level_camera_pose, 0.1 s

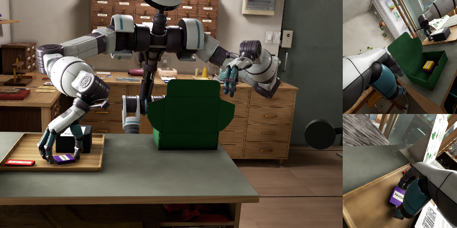R -336 477 1243, 0 100 0, -84 0 -55, 68, tips 22 13 153, 30 100 154, 6 102 154. L 265 296 1632, -15 94 -31, 41 34 85, 30, tips 21 -33 153, 30 -83 155, 6 -84 154. Base. Camera 1361, 1 24 97, 100 -6 0
R416619561500600500416500445068t500500500i500500500m500500500 L566574658485594469541534585030t500500500i500500500m500500500 B500500500

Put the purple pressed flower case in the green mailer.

R416620561500600500416500445059t500505500i500495500m500495500
